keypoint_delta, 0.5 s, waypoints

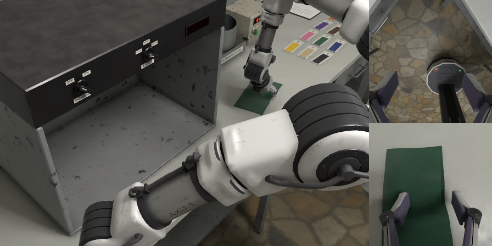R 336 918 1256, 36 76 54, 84 -2 -54, 67. L -99 680 303, 0 100 0, -5 0 100, 96. Camera 1800, 1 66 75, 100 -1 0

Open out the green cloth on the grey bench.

R503498516517502488490499506 L500500500500500500500500500
